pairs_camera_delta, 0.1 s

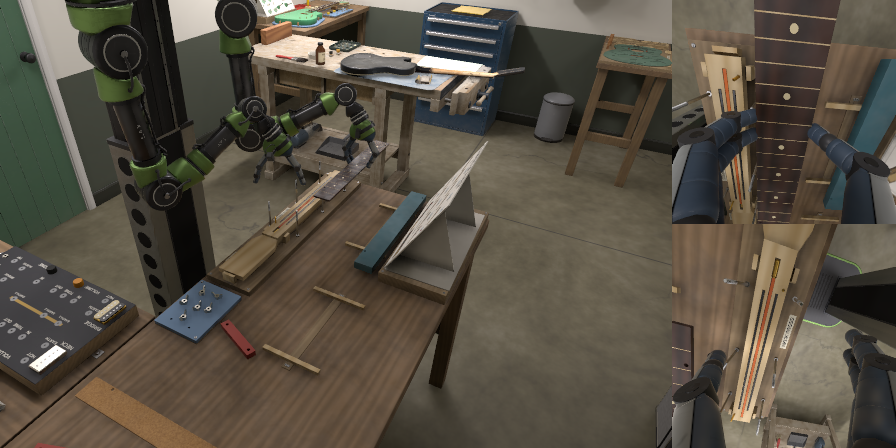R -177 -141 1514, -2 82 57, -99 -9 9, 126, tips 0 -75 146, 12 74 147, -12 74 147. L 84 -216 1676, -5 84 54, 88 30 -38, 51, tips 0 34 144, 12 -35 146, -12 -35 147. Base. Camera 1787, 2 -82 -57

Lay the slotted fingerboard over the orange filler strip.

R: position x=-1 y=+0 z=+0 rotation rx=+0.1 ry=+0.0 rz=+0.0 thumb thumb_x=+0 thumb_y=+0 thumb_z=+0 index index_x=+0 index_y=-1 index_z=+1 middle middle_x=+0 middle_y=+0 middle_z=+0 | L: position x=-3 y=+0 z=-1 grip=-15 thumb thumb_x=+0 thumb_y=-32 thumb_z=-11 index index_x=+0 index_y=+28 index_z=-8 middle middle_x=+0 middle_y=+28 middle_z=-8 | base forward=+0 left=+0 turn_left=+0.0
